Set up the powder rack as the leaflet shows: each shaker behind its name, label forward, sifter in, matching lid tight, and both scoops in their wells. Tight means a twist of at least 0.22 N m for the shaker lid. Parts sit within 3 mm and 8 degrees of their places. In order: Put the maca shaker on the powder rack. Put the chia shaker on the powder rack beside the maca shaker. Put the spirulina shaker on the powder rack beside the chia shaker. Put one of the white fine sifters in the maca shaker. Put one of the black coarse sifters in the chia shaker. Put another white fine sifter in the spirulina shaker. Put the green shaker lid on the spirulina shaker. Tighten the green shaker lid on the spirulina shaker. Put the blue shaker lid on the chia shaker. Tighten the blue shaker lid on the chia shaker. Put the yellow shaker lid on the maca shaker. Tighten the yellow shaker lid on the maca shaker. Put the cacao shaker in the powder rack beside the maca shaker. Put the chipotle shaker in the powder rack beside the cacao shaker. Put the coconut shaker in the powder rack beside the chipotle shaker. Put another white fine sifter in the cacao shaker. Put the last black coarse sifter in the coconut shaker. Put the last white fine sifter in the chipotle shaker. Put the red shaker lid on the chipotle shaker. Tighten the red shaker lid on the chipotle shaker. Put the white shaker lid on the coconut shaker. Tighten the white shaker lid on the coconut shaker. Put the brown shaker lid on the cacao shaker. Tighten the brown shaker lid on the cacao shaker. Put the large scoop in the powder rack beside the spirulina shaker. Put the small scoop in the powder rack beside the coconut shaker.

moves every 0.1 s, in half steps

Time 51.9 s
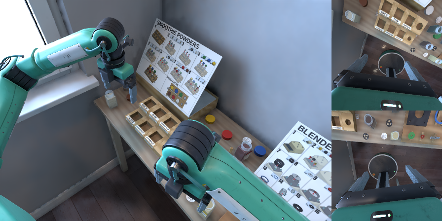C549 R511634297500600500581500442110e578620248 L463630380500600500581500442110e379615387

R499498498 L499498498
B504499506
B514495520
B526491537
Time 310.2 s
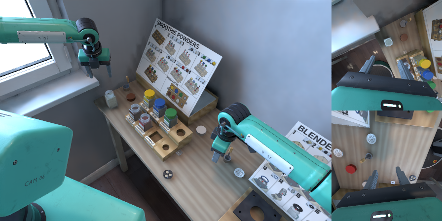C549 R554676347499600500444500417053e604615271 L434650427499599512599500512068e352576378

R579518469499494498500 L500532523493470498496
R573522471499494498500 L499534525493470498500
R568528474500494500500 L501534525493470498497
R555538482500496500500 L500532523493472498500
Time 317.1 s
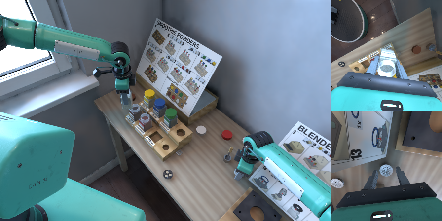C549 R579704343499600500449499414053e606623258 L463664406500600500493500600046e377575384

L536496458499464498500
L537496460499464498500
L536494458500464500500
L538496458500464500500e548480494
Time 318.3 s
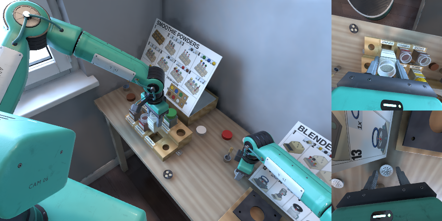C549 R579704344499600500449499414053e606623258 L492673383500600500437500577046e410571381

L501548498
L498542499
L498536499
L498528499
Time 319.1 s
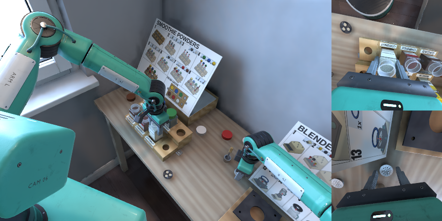C549 R579704343499600500449499414053e606623258 L493686383500600500437500577046e415578384

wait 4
L496498499
hold
hold
hold
L497498497500498500500
L499502496
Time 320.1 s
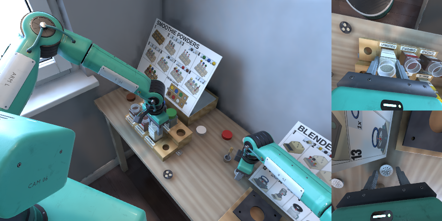C549 R579704343499600500449499414053e606623258 L492686383500600500436500577046e415578384

L499504498
L498506499
L498506499
L498506499
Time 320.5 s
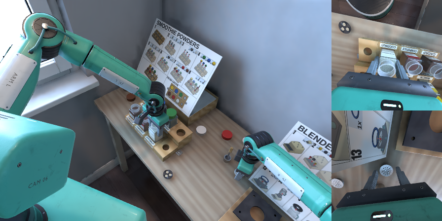C549 R579704343499600500449499414053e606623258 L493688383500600500436500577046e416579384

L498506499
L498508499
L498508499
L498508499
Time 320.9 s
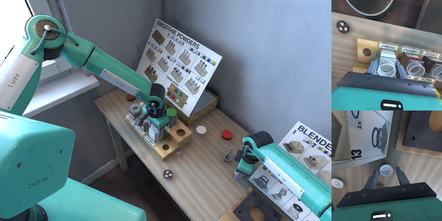C549 R579704343499600500449499414053e606623258 L493689383500600500436500577046e417581384

L498506499e496520507
L497506497e491526511
L498506499
L498504499
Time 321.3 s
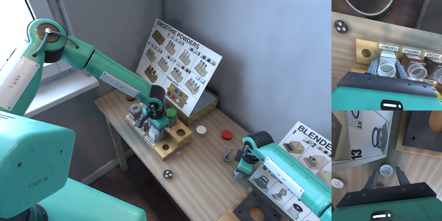C549 R579704343499600500449499414053e606623258 L493691383500600500436500577046e416584385

L498506499
L498508499
L496508499
L498498499
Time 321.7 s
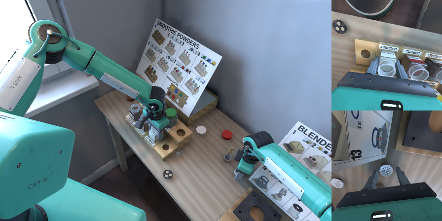C549 R579704343499600500449499414053e606623258 L493693383500600500436500577046e416585386

hold
hold
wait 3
L498498499500500500514
L496498499500500500511
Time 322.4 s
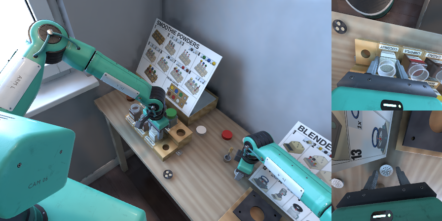C549 R579704343499600500449499414053e606623258 L493693383500600500436500577046e416585386

hold
hold
hold
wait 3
L499492498
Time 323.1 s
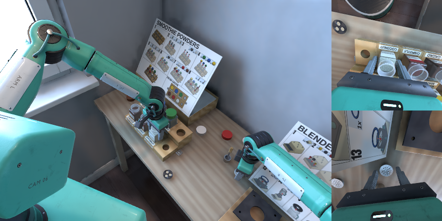C549 R579704343499600500449499414053e606623258 L492693383500600500436500577057e416585386

L498482499
L498468499
L498456499499500498493
L498440499
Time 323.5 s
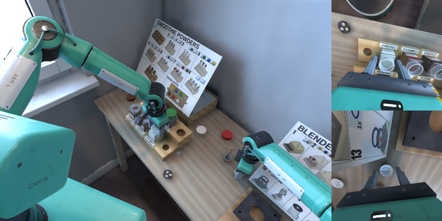C549 R579704343499600500449499414053e606623258 L493687383500600500436500577050e414581385

L494430500500498500508
L482428509502488499500
L467438516500476500500
L454458521500468500500
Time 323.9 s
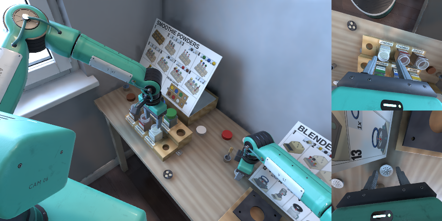C549 R579704343499600500449499414053e606623258 L489672385500600500429500571058e406573383

L449478525500464500500e462478496
L449486527500464500500
L449488527500464500505
L448490528498464501500e448510507
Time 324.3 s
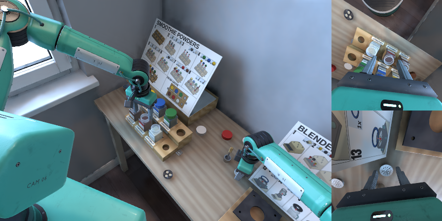C549 R579704343499600500449499414053e606623258 L479668391501600500413500549063e397568383

L444490529498462501500e443518510
L444490529500462500500e446514507
L448488528501464502500e446520507
L451490526500464500500
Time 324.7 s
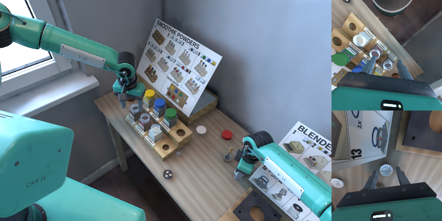C549 R579704343499600500449499414053e606623258 L467666397500600500402500522063e383572384

L451492526500464500503
L453490526500464500500e454518501
L453492526500462500496
L453496526500462500500e462514498
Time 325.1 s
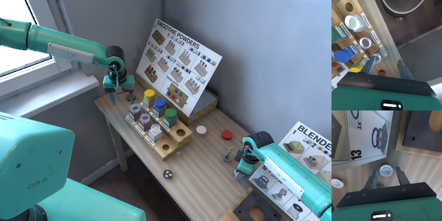C549 R579704343499600500449499414053e606623258 L457665403501600500400501493061e372574383

L455496525501464502500e463520500
L457496525501464502500e461530503
L459496524500464500500
L460496526500464500500
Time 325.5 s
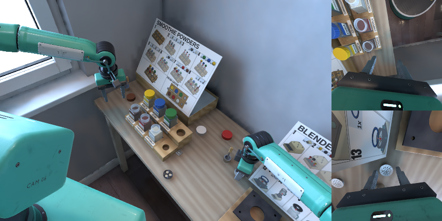C549 R579704343499600500449499414053e606623258 L449664408500600500405500469062e363578383

L460496526500464500500
L462494526500464500500e470520498
L461494524500464500500
L459496524500462500500
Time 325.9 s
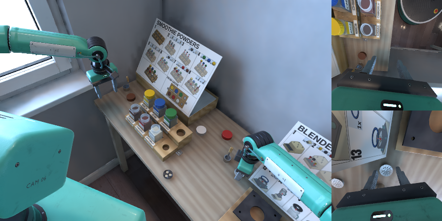C549 R579704343499600500449499414053e606623258 L440663414500600500417500444062e356580382

L461494524500462500500
L462496526500464500500
L462496526500466500500
L463496523501466502500e479520498
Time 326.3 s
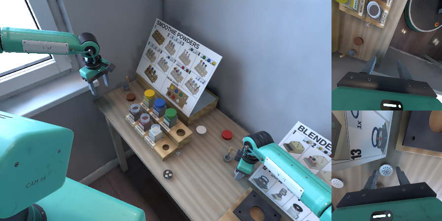C549 R579704343499600500449499414053e606623258 L431663421501600500439500421062e351581380

L468496520501470502500e479530500
L471498517500474500500
L475498513502478499500
L478498510502482499500
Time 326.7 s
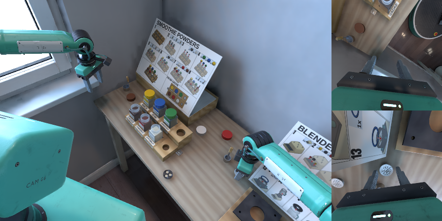C549 R579704344499600500449499414053e606623258 L424662425500600500457500410062e346585379

L484496509500486500500
L489496505500492500500
L492498502500494500500
hold
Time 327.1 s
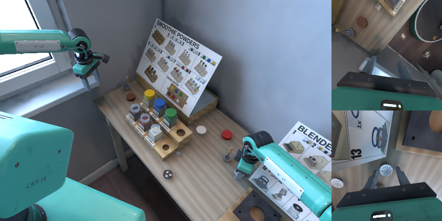C549 R579704344499600500449499414053e606623258 L422662427501600500464500407062e345585378

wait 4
L501498498
hold
hold
hold
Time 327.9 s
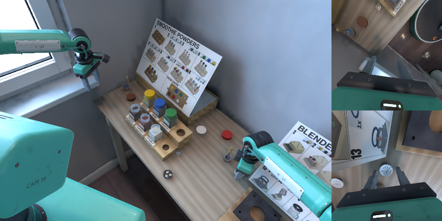C549 R579704344499600500449499414053e606623258 L422662427500600500465500406062e345585378

R500504500
R502508499500500500497
R502506499
R500500500500500500497
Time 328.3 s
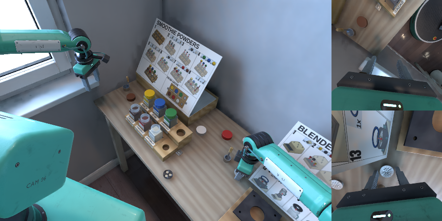C549 R579706344499600500449499414048e606623258 L422662427500600500465500406062e345585378

hold
R499496498500500500497
hold
R499498498502500499497
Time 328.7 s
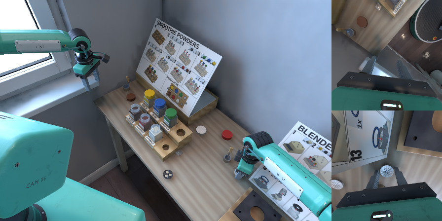C549 R579705344499600500449499414042e606623259 L422662427500600500465500406062e345585378

hold
R499498498500500500497
hold
R498498499500500500497
hold
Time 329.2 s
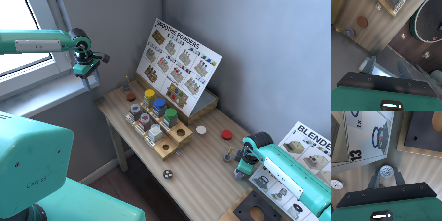C549 R579705344499600500449499414039e606623258 L422662427500600500465500406062e345585378

hold
hold
R497492497
R495482495
R492468494
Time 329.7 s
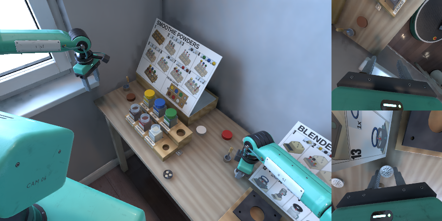C549 R579703343499600500449500414039e606623258 L422662427500600500465500406062e345585378

R491454492
R489438491
R483428490
R469424492499494498500
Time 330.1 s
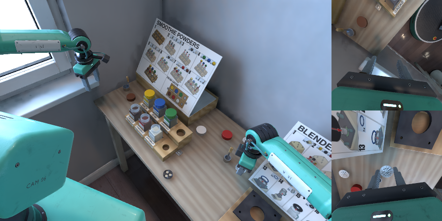C549 R575689341499600500449500414039e606619255 L422662427500600500465500406062e345585378

R456426498499488498500
R436442508500480500500e497480534
R420462517500474500500
R412474521498472501500
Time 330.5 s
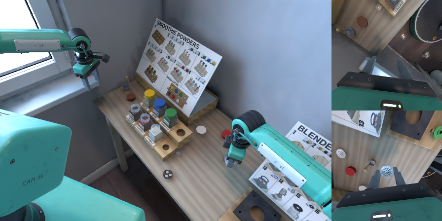C549 R560678344500600500464500407039e606615261 L422662427500600500465500406062e345584378

R410482521498470501500
R410484521500470500500
R409486518501470502500e480494574
R412486521501470502500
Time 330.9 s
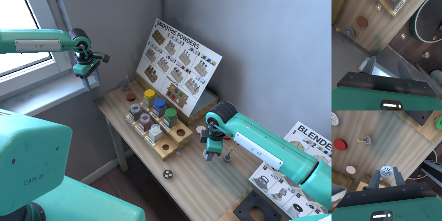C549 R543675348500600500484500401039e602615277 L422662427500600500465500406062e345585378

R416486526500470500500
R415488531500470500500
R416490534500472500500
R418492540501474502500e453494584
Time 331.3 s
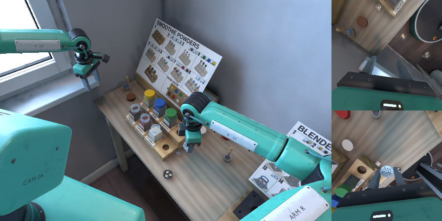C549 R522673357500600499508499400039e595615295 L422662427500600500465500406062e345585378

R420492546502474501500
R425492551502474499500
R432494553500476500500
R435494558501478502500
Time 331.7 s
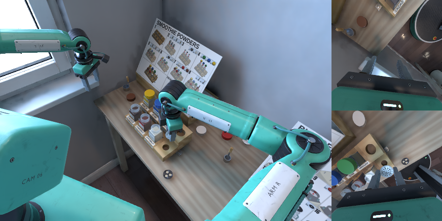C549 R508672367500600499525499403039e583613312 L422662427500600500465500406062e345584378

R439496563501480502500
R438496568502482499500
R438498568502482499500
R439500570502480501500
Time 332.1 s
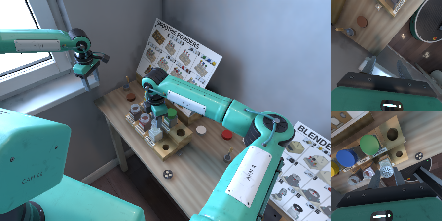C549 R492671384500600499541499409039e568614326 L422662427500600500465500406062e345584378

R441502571502480501500
R444500566502482499500 L501498498
R447500563502484499500
R452500557502486501500
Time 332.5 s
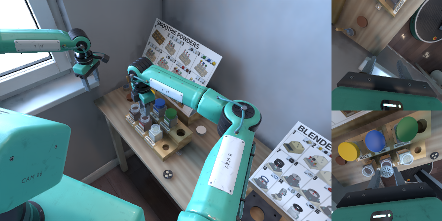C549 R479672399500600499553499415039e551614337 L422662427501600500465500406062e345584378

R459498551501486502500
R463498546502486499500
R467502538502488499500
R473510531502492499500
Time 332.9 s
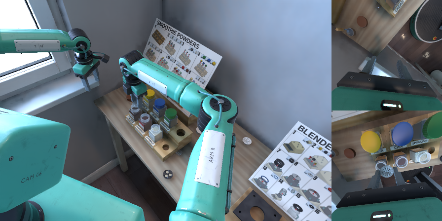C549 R472672408500600499561499420039e538614342 L422662427501600500465500406062e345584378

R481516522502494501500
R489518513
R497518505
R498514501
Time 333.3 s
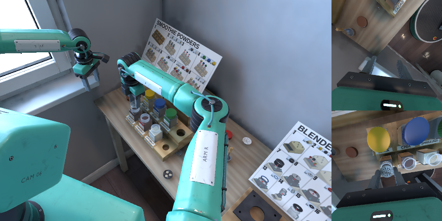C549 R469676412500600500563500422039e533617344 L422662427501600500465500406062e345584378

R498508501
R500502500
R501500498
hold
hold
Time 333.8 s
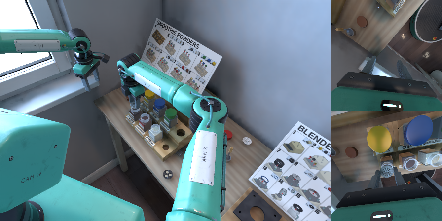C549 R468678413500600500563500422039e532618344 L422662427501600500465500406062e345584378

hold
hold
R503498497
hold
hold
R501498496
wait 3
R501500498
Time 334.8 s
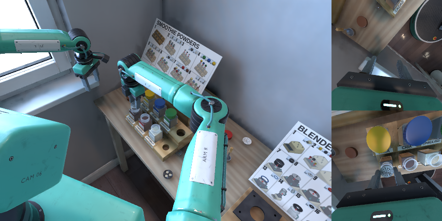C549 R469678412500600500563500422039e532618344 L422662427501600500465500406062e345584378

R501502498
R499504496
R501504496
R501504496
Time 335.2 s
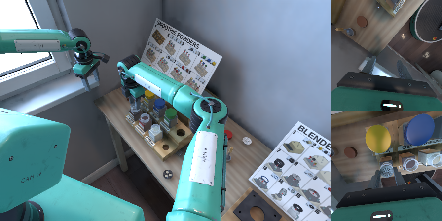C549 R469679412500600500563500422039e532618344 L422662427501600500465500406062e345584378

R501504498
R501504498
R501504498
R501504498
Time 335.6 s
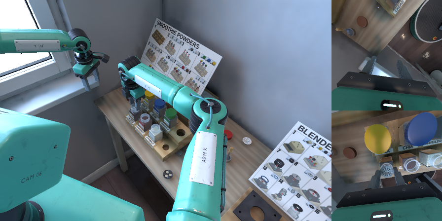C549 R469681412500600500563500422039e532619344 L422662427501600500465500406062e345584378

R501504498
R501504498
R501504498
R501498498
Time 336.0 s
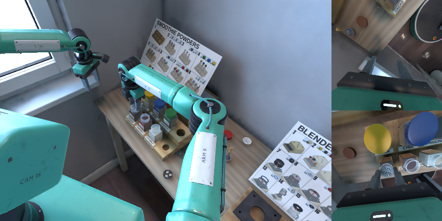C549 R469681412500600500563500422039e532619344 L422662427501600500465500406062e345584378

hold
hold
hold
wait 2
R501498498500498500509
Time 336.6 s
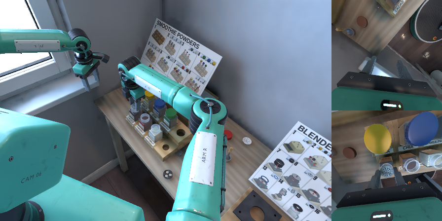C549 R469681412500600500563500422039e532619344 L422662427501600500465500406062e345584378

hold
hold
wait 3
R501492498
R501484498
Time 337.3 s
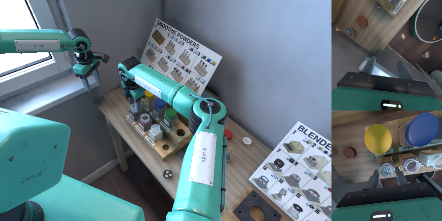C549 R469681412500600500563500423048e532619344 L422662427501600500465500406062e345584378

R504472493
R506464484
R517468466
R530480446500500500504
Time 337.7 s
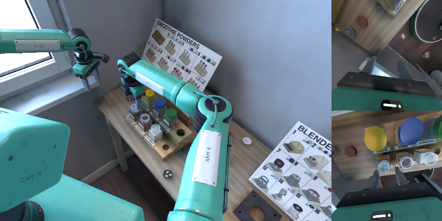C549 R470675409500600500563500423048e537616343 L422662427501600500465500406062e345584378

R538488431
R542494421
R543500419
R545502418
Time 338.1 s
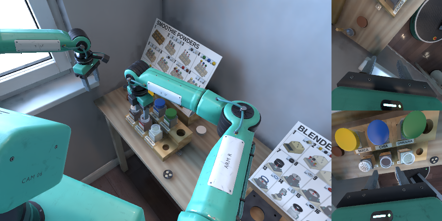C549 R479673393500600501563501423052e553615336 L422662427501600500465500406062e345584378

R546500420
R546498420498500499503
R543498419
R541498418500500500497
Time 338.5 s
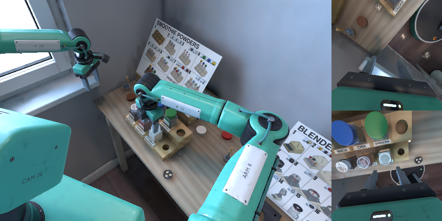C549 R488673378500600500563500423055e568615327 L422662427501600500465500406062e345584378

R540502416
R543508417498500501500
R543516419
R541524426
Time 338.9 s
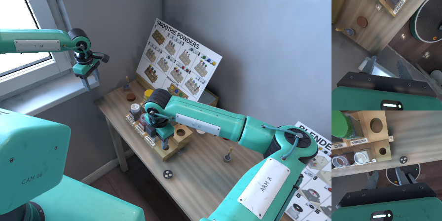C549 R497674361500600501563501423052e580616315 L422662427501600500465500406062e345584378

R534536436
R526544445
R519548457
R517552464
